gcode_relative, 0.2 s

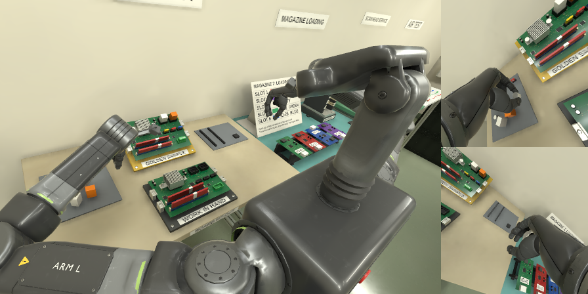R 412 -329 251, 0 0 -100, 100 0 0, 15, tips 15 32 125, 24 61 126, 6 62 125, -10 41 66, -22 39 59. L 542 212 113, 6 0 -100, -100 -1 -6, 2, tips 15 -35 124, 16 -58 125, 7 -45 63, -10 -42 56, -22 -42 51. Camera -52 347 638, 58 -56 -59, -59 -79 16

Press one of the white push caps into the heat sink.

T2 G91 G1 X-35.3 Y-40.9 Z-0.8 A0.0 B0.0 C0.0 S0.5
